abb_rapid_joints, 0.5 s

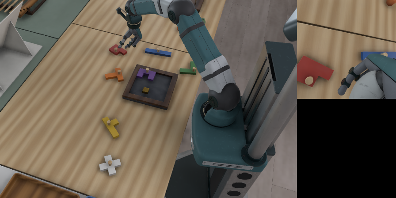R joints 49 50 74 59 91, 482 -433 67, 44 41 -80, -63 -49 -60, 21, tips 21 4 125, 20 41 116, 5 40 64. Torso joints 575. Base. Camera 297 764 1151, 3 -63 -78, -99 -10 4
MoveAbsJ [48.9,49.8,74.0,58.8,91.3], vmax, fine, tool0;
g_MoveTo 21.2;
Set_thumb [21.1,4.3,124.6];
Set_index [20.3,41.0,116.2];
Set_middle [5.3,39.9,64.2];
Set_torso [574.8];
Set_base [0.0,0.0,0.0];

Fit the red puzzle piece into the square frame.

MoveAbsJ [48.5,63.7,51.1,65.2,76.6], vmax, fine, tool0;
g_MoveTo 21.4;
Set_thumb [20.6,4.6,124.6];
Set_index [20.8,41.4,116.2];
Set_middle [5.3,39.8,64.2];
Set_base [0.1,0.0,0.0];
